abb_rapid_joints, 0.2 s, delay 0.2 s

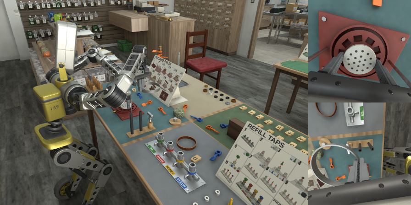R joints 169 67 -135 101 -58 115 -58, 319 -377 299, 0 0 -100, -100 4 0, 3. L joints 114 -6 -116 83 -60 67 -112, 398 -85 48, 0 -1 -100, -17 -99 1, 79. Torso joints 296. Base. Camera -343 -1265 817, 57 67 -48, 76 -65 0
T_ROB_R: MoveAbsJ [169.3,66.9,-134.7,101.2,-58.1,115.2,-57.6], vmax, fine, tool0;
T_ROB_R: g_MoveTo 2.8;
T_ROB_L: MoveAbsJ [113.9,-5.9,-116.4,83.3,-60.4,66.5,-112.4], vmax, fine, tool0;
T_ROB_L: g_MoveTo 78.7;
Set_torso [296.0];
Set_base [0.0,0.0,0.0];

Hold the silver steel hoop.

T_ROB_R: MoveAbsJ [169.4,67.0,-134.6,101.2,-58.1,115.2,-57.6], vmax, fine, tool0;
T_ROB_R: g_MoveTo 0.4;
T_ROB_L: MoveAbsJ [113.6,-6.2,-116.7,83.0,-60.9,66.5,-112.8], vmax, fine, tool0;
T_ROB_L: g_MoveTo 68.7;
